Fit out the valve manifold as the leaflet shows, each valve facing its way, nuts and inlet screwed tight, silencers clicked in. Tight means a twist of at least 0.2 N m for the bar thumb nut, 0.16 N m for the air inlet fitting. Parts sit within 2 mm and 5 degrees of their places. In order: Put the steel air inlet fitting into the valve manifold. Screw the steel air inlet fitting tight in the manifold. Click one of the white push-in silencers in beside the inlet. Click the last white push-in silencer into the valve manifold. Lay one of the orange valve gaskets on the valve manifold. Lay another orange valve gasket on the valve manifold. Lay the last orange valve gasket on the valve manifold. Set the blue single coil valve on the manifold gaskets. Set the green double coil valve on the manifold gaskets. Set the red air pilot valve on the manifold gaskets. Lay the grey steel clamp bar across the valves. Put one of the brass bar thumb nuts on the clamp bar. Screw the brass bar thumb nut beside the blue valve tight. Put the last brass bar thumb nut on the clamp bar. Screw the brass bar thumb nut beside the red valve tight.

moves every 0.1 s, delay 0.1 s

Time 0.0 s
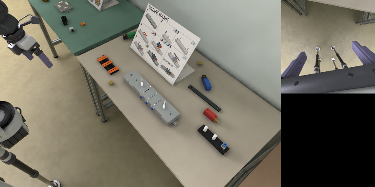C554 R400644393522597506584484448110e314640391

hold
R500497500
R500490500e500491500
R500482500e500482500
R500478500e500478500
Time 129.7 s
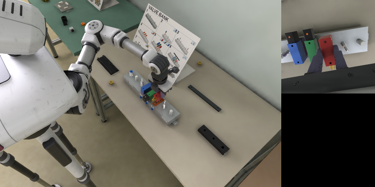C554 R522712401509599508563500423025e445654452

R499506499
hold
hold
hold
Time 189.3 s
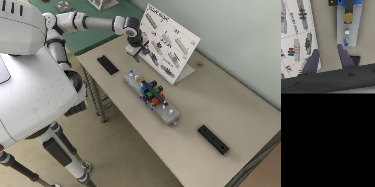C554 R499689446517596521435527429044e399638443

hold
hold
B500497500
B502493500
B505487500
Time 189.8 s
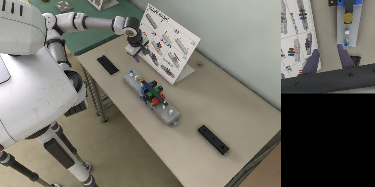C554 R499689445518596521434527430044e399638442

B507482500
B509477500
B510473500
B512469500
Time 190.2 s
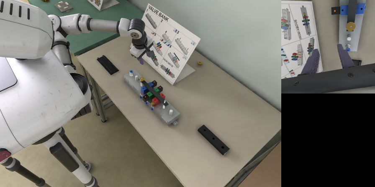C554 R508689440518596521434527430044e408638437

B513466500
B514463500
B515460500
B516458500
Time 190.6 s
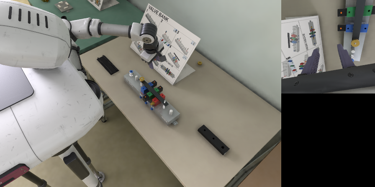C554 R520689432517596521434527430044e422638428

B517457500
B517456500
B517457500
B516458500
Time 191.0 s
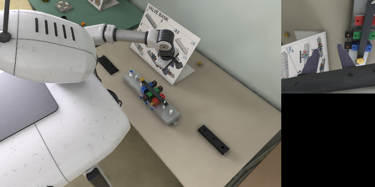C554 R537689422517596521434527430044e439638418

B515459500
B515461500
B514463500
B513467500
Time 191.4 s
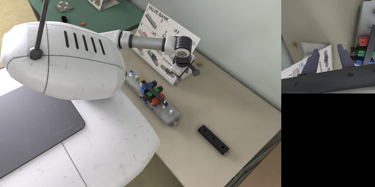C554 R553689412517596521434527430044e455638408

B511471500
B510475500
B508479500
B506484500
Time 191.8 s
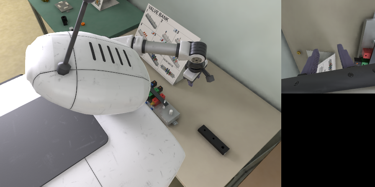C554 R564689406517596521434527430044e465638402

B504489500
B502494500
hold
hold
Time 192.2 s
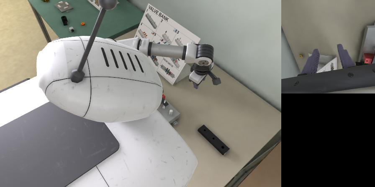C554 R568689403517596521434527430044e468638400

R500500500500499500490
R501501501500495500500
R502501503500489500500
R504502507500480500500e513500505
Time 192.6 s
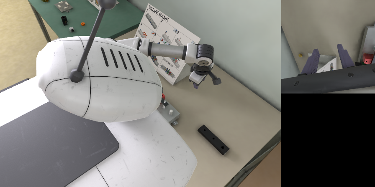C554 R568689404516596522438527426041e469637400

R507504510500472499500e520506509
R511506513501467498500e525499507
R512507515502463498500e527491504
R512507516503462497500e529501507
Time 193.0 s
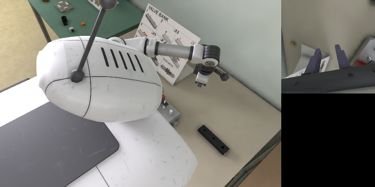C554 R571691408507596527474528408034e479636403

R513508517504462496500e529509509
R513510518505463496500e529504506
R513510518507463495500e529499503
R514511519509463494500e529499502
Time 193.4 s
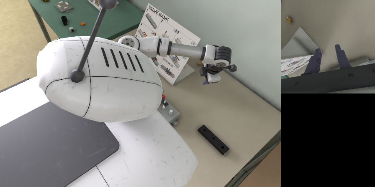C554 R577695416495594534529534410034e491638406

R514513520509463494500e530502502
R514515522510464493500e530505502
R514517523512465492500
R514518525513465492500e531504499
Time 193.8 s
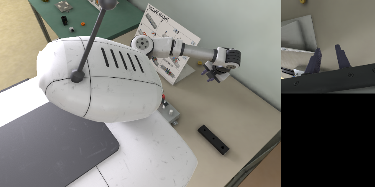C554 R583702426481589542577540450034e504640407

R515520527514465491500e532506498
R515520531515466490500
R515521534516467490500
R516521540517469489500
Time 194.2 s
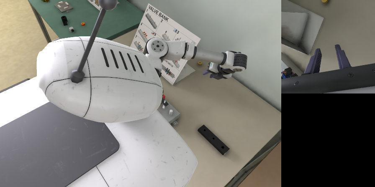C554 R589709437471583547594535496034e518645406

R516520544517470489500
R514517548516473490500
R511515550515477491500
R506514549514482492500
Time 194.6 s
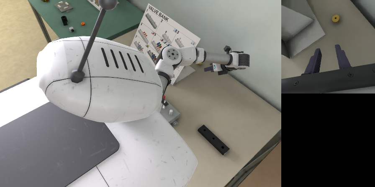C554 R595717456461576552589517542034e533655404

R501515544511486493500
R497515533508490495500
R494514522505494497500
R495509512
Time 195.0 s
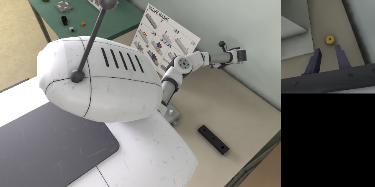C554 R595724472456572554579503561034e541664401

R497505506
R499502502
hold
hold
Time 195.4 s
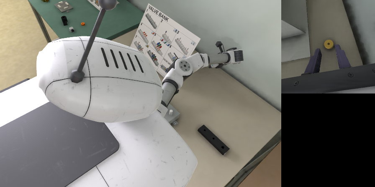C554 R594726475457572555579501561034e541665401

hold
hold
hold
R501500500
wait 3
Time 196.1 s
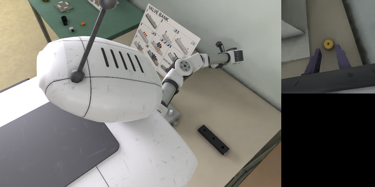C554 R594726475457572555579501561034e541665401

R497505504
R495509508501500500500
R494511509
R494511508
R494511507
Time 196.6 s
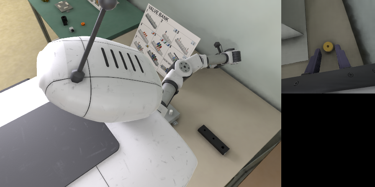C554 R592730478457571555579501561034e540667402

R495509507
R497505504
R499502501
hold
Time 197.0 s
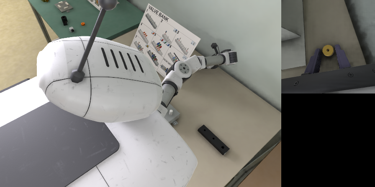C554 R590732480457571555579501561034e540669402

R500500500500500500466
hold
hold
hold
hold
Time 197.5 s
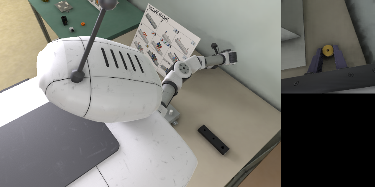C554 R590732480457571555579501561025e540669402

hold
R500497500
R500493500
R501487498500501500500
R502483496500503500500
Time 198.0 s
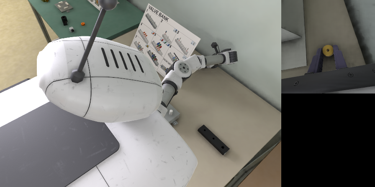C554 R590729479457571556580501560025e539667402

R506483490500504500500
R509488485500504500500
R511491483500503500500
R509493484499503500500
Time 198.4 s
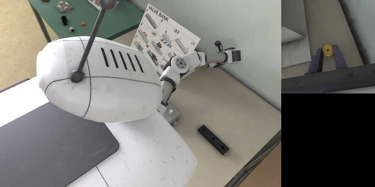C554 R594724474460571558583501556025e536662403

R506496490
hold
hold
R500500500
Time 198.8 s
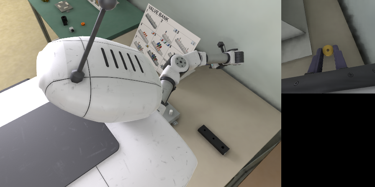C554 R595723472461572558584501555025e536661403

R500498499
R501491497
R503484492500501500500
R505480480500502500500
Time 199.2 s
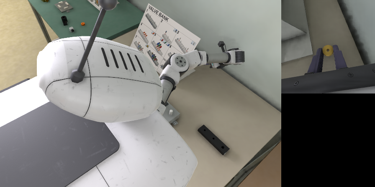C554 R596720470462572558584501554025e535658403

R506479467500503500500
R502476460500504500500
R497472457500504500500
R491471459500503500500
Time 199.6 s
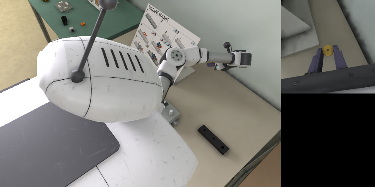C554 R596708452466571561587500548025e529649404

R489473463499502501500
R490480471499502501500
R493488480
R496495490
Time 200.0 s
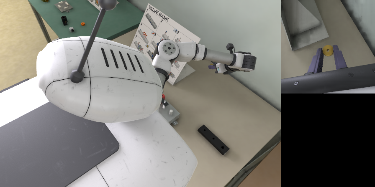C554 R593700442468572562589500546025e523641404

hold
hold
R500500500
B499499500
B492495500
